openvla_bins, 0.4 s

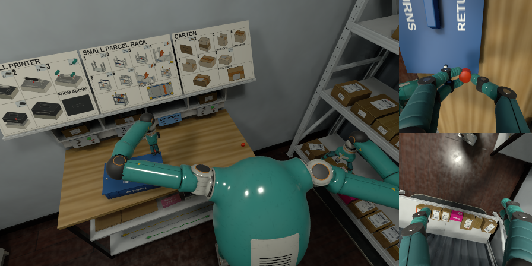R 749 182 1168, 3 67 74, -59 -58 55, 126, tips 0 -75 146, 12 74 147, -12 74 147. L -246 97 1202, 4 68 73, -19 -71 68, 12, tips 0 17 144, 12 -14 146, -12 -10 146. Base. Camera 1084, -3 -67 -74

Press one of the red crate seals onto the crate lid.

128 128 128 128 128 128 255 128 128 128 128 128 128 128 128 128 89 142 107 128 124 124 0 128 128 128 128 128 128 128 128 128 128 128 128
